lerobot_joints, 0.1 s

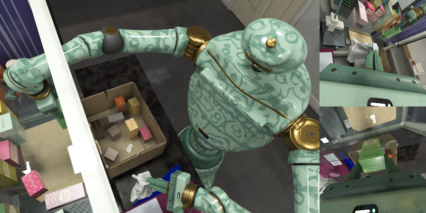R joints 103 35 -87 44 148 -141 -100, 574 -376 434, -18 4 -98, -28 -96 1, 60. L joints 74 47 -74 119 77 -37 59, 487 24 413, 40 -82 -42, -58 -58 57, 3. Torso joints 364. Base. Camera 633 102 1171, -40 -31 -86, -74 66 11
{"right_j1.pos": 103.3, "right_j2.pos": 35.1, "right_j3.pos": -86.9, "right_j4.pos": 43.5, "right_j5.pos": 147.6, "right_j6.pos": -141.1, "right_j7.pos": -99.7, "right_grip.pos": 55, "left_j1.pos": 73.6, "left_j2.pos": 47.2, "left_j3.pos": -74.1, "left_j4.pos": 119.4, "left_j5.pos": 76.6, "left_j6.pos": -36.7, "left_j7.pos": 59.0, "left_grip.pos": 2, "t1.pos": 363.9, "forward.pos": 0.0, "left.pos": 0.0, "turn_left.pos": 0.0}

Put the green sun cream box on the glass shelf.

{"right_j1.pos": 102.7, "right_j2.pos": 36.8, "right_j3.pos": -86.3, "right_j4.pos": 47.4, "right_j5.pos": 145.4, "right_j6.pos": -138.8, "right_j7.pos": -99.2, "right_grip.pos": 45, "left_j1.pos": 73.6, "left_j2.pos": 47.2, "left_j3.pos": -74.1, "left_j4.pos": 119.4, "left_j5.pos": 76.6, "left_j6.pos": -36.7, "left_j7.pos": 59.0, "left_grip.pos": 5, "t1.pos": 363.9, "forward.pos": 0.0, "left.pos": 0.1, "turn_left.pos": 0.0}
